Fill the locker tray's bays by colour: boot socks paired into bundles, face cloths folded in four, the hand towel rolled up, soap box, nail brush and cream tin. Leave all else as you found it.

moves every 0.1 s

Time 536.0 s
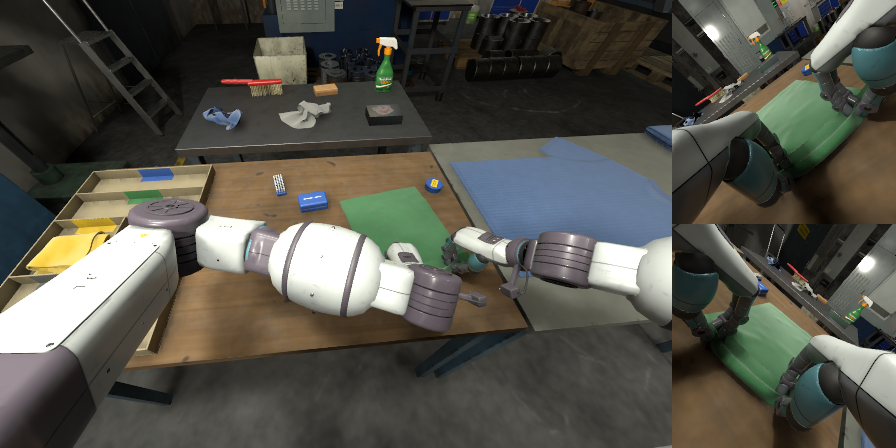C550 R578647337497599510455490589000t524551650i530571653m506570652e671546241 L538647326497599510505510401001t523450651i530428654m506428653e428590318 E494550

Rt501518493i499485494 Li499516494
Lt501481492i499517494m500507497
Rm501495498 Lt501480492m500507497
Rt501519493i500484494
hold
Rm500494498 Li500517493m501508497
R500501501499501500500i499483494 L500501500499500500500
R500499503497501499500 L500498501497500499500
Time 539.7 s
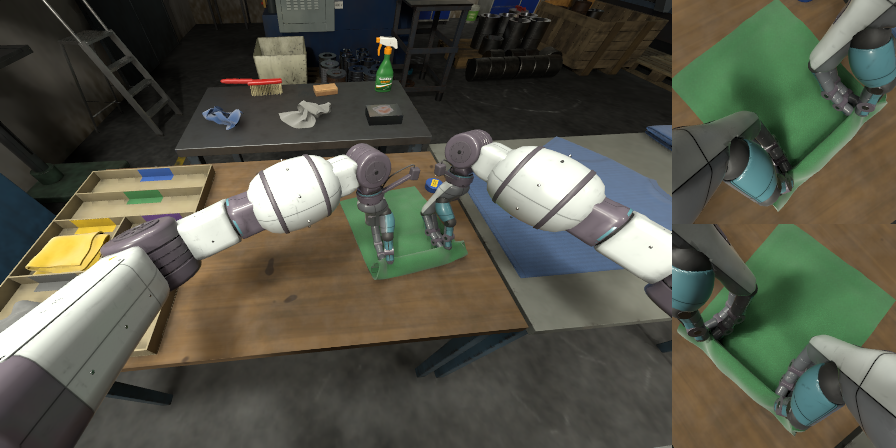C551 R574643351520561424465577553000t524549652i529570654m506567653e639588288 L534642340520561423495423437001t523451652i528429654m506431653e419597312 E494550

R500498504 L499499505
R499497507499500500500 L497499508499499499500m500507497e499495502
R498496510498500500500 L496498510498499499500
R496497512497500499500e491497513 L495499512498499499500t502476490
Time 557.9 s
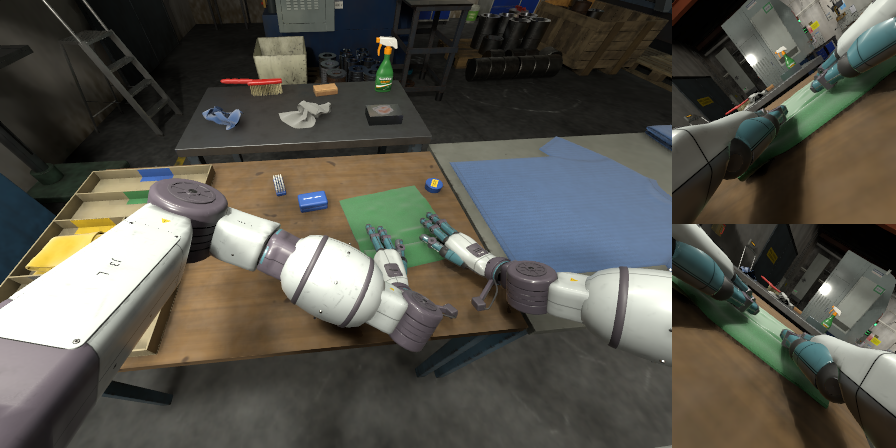C551 R577662350491593535466464587035t573628592i537677620m506690626e668563244 L531661339490593535513536408036t572372592i537322619m506310626e435584321 E494550

R497500509 L499500508e497497501
hold
R500499502 L500499501
hold
L500500500
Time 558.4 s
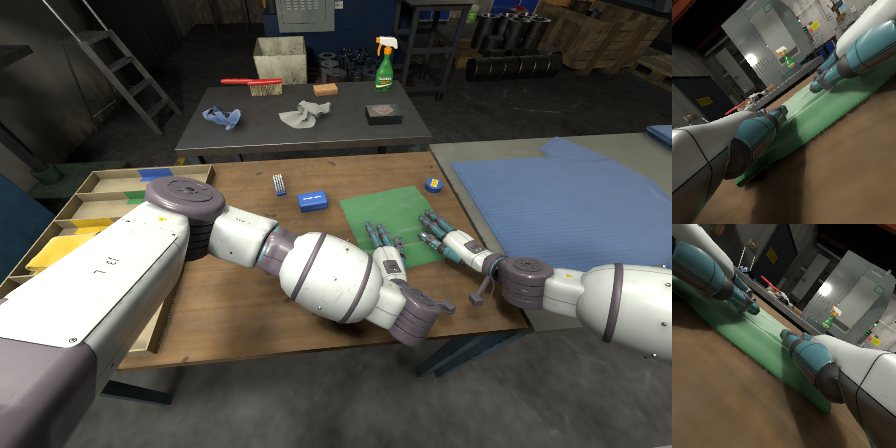C550 R577662352491593535466464587035t573628592i537677620m506690626e667564245 L530661340491593535513536408036t572372592i537322619m506310626e434583322 E494550

hold
R500500501501500500500 L500501500501500500500
R500501501503500501500 L500502500502500500500
R500502501504500501500 L500503501504500501500
R499503501504500501500 L499504502504500501500
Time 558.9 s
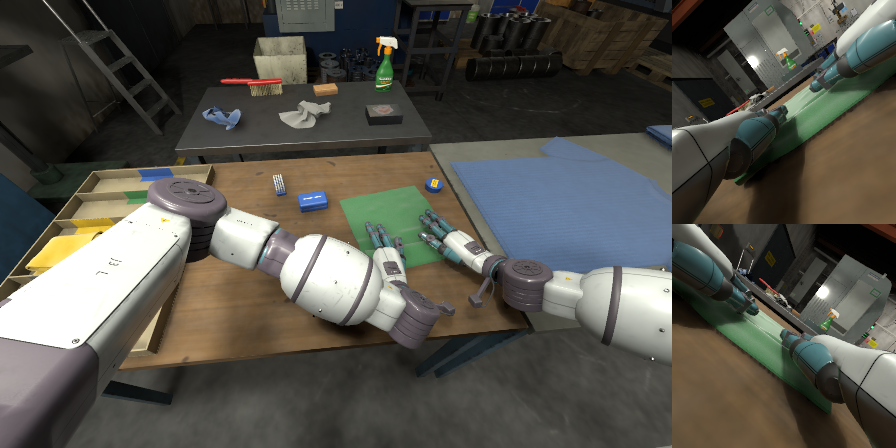C551 R577662352490592538466461586035t573628592i537677620m506690626e667565244 L530662340490592538513539409036t572372592i537322619m506310626e435583321 E494550

R499501502504500501500 L499503501504500501500
L499502501
hold
hold
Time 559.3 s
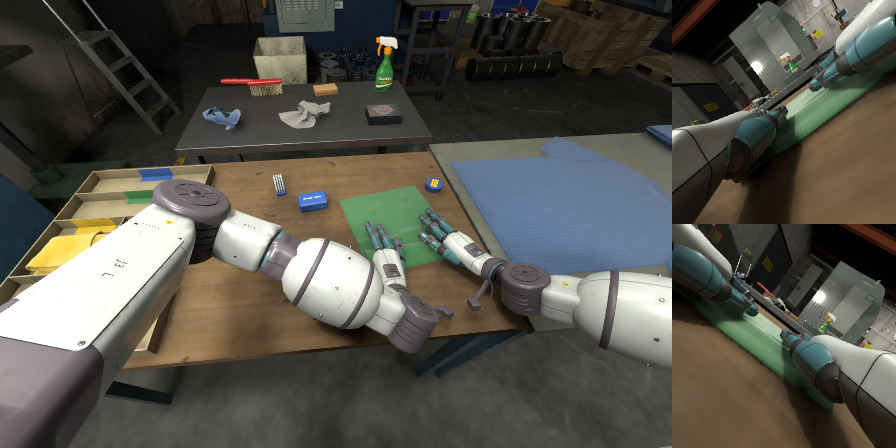C550 R577662353489591541466458584035t573628592i537677620m506690626e667567244 L530663341490591541513542410036t572372592i537322619m506310626e436584321 E494550

hold
R500501500
R500503501 L500502500
R501504501 L500503500
R501504501500501500500 L500503500
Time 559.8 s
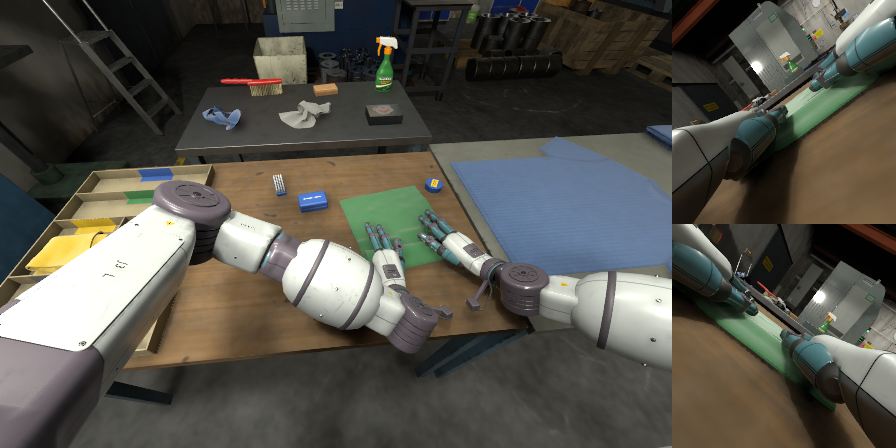C551 R577663353489591541467458584035t573628592i537677620m506690626e667568244 L530663341490591541513542410036t572372592i537322619m506310626e436585321 E494550

R501503501 L500502500
R500503501 L500502500
R500503501 L500503500
R500503500 L501503500
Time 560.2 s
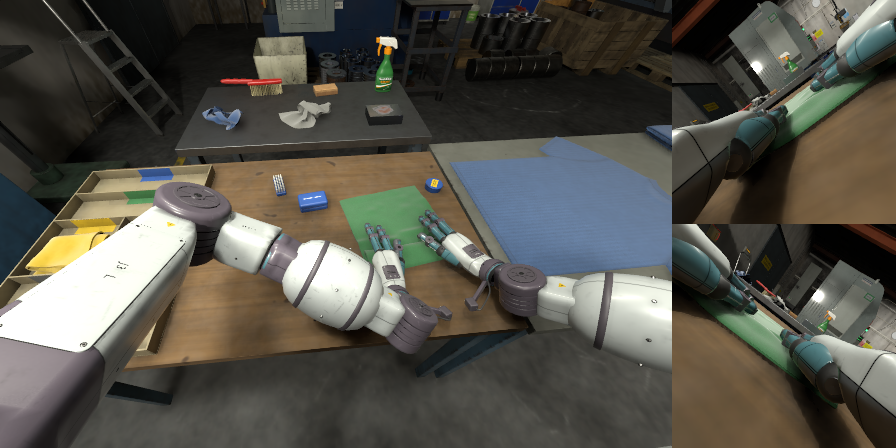C550 R577665354490591541467458585035t573628592i537677620m506690626e666569244 L530664341490591541513542410036t572372592i537322619m506310626e436585321 E494550

R500503500
R500503500 L500502500
R500503500
hold
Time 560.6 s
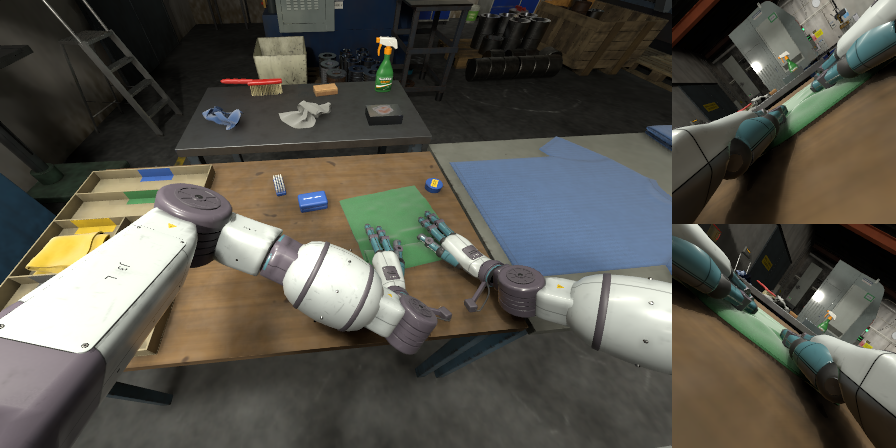C550 R577666354490591541467458585035t573628592i537677620m506690626e666570244 L530665341490591541513542410036t572372592i537322619m506310626e436586320 E494550

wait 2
R499501501 L500501501
R499501503 L499501503e501497501
R498501505 L498501505e500496502
R498500505 L498500506
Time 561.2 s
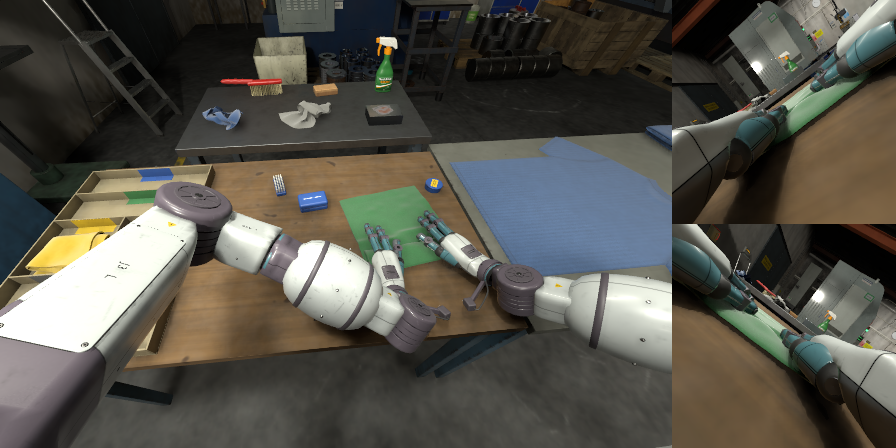C550 R577666355489591541467458585035t573628592i537677620m506690626e666571244 L530665342490591541513542410036t572372592i537322619m506310626e436585321 E494550

R498501505t499500500 L498500506
R499499506500500500500 L499499507
R499500506 L499500507t500499500
R499500506 L499501506
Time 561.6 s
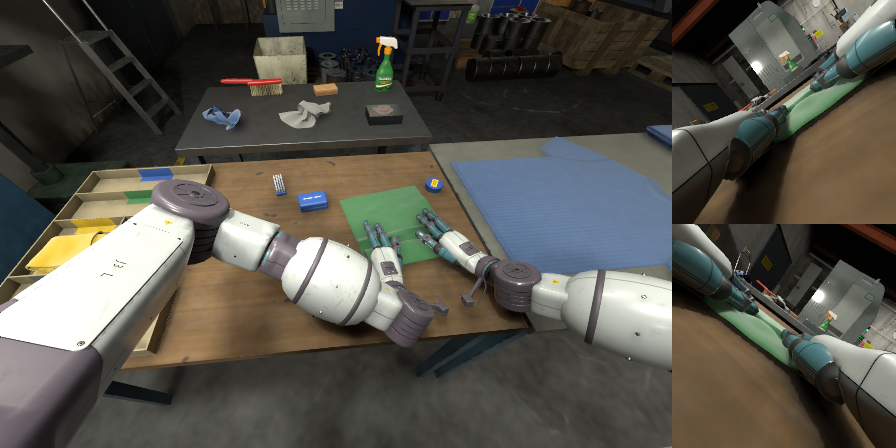C550 R576665357489591541467458585035t572628591i537677620m506690626e665572245 L529665344490591541513542410036t573372592i537322619m506310626e435584321 E494550

R499500506 L499500506500499500500
R498500506 L498500506
R498500505t501500500 L498500506
R498500505 L498500506
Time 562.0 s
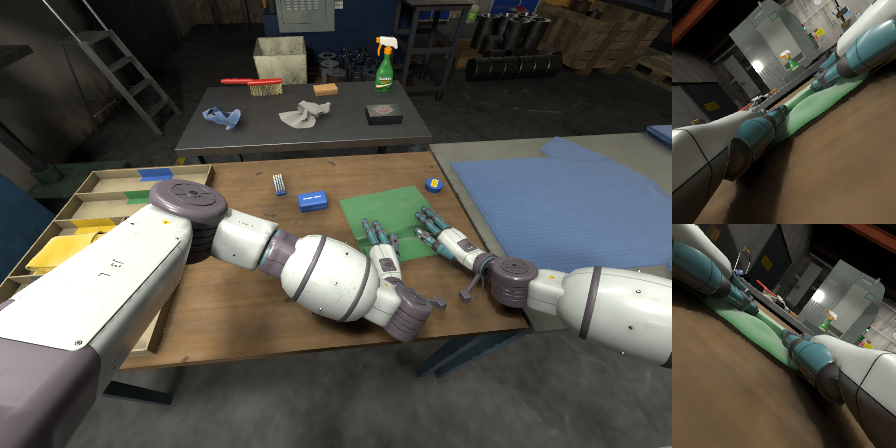C550 R575665359489591541467458585035t572628591i537677620m506690626e665573246 L529665347489591541514542410035t573372591i537322619m506310626e434584321 E494550

R499500506 L498500506t499500501
R499501506 L498500506e499494502
R499501505t499500500 L498500506e499494502
R499501505 L499499506t501500500
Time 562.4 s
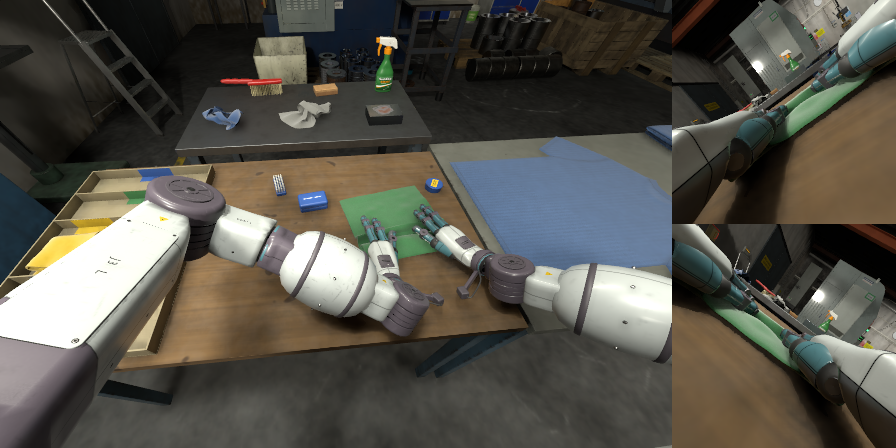C550 R575666361489591541467458585035t573628591i537677620m506690626e664574247 L528665349489591541514542410036t573372592i537322619m506310626e434582322 E494550

R498501505500499500500t498500501 L498501505
R498500506 L498500506t498499500
R498500506t497501501 L497501506t495498500
R498500506t497501500 L498501506
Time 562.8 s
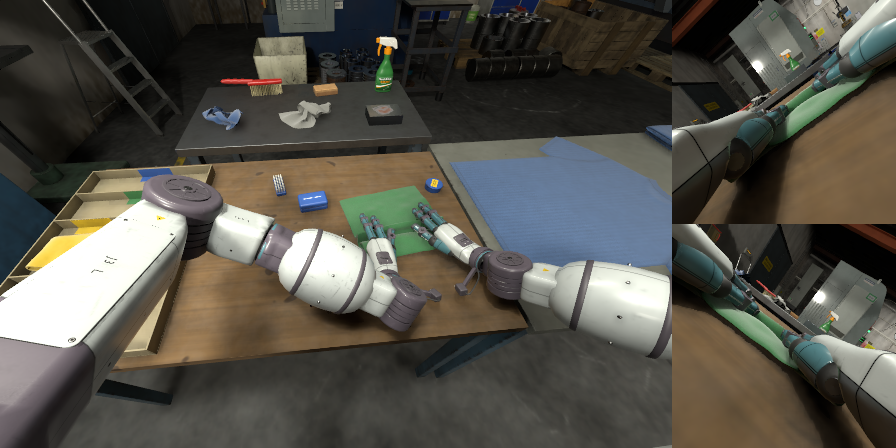C550 R574666364489591541466458584035t571628592i537677620m506690626e663576249 L527665352489591541514542410035t573372592i537322619m506310626e433582322 E494550

R497500506t497501500 L498501505t498499500
Rt496501500 L499500504t501500500
R499501502t498501500
Lt502501500
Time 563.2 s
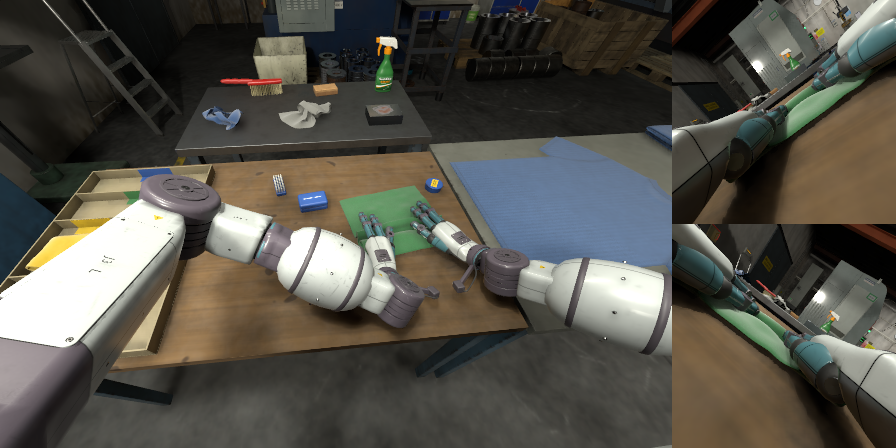C551 R573666365489591541466458584033t567629592i537677620m506690626e663577249 L527665353489591541514542410035t573372592i537322619m506310626e432582322 E494550

L500500500500500501500t501501500
Lt499500500
hold
Rt500499500
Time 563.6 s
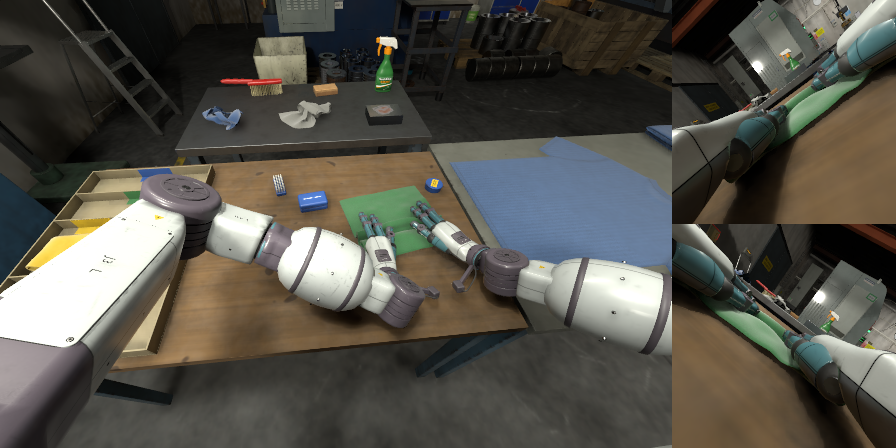C550 R573666365489591541467458584033t568630592i537677620m506690626e663577250 L527665353488591541513542410035t572372592i537322619m506310626e432582322 E494550

Rt501499500
R501500498t500499500 L501500497
R503500494t501500500 L502500493
R504500490t499501500 L504501488e504502500
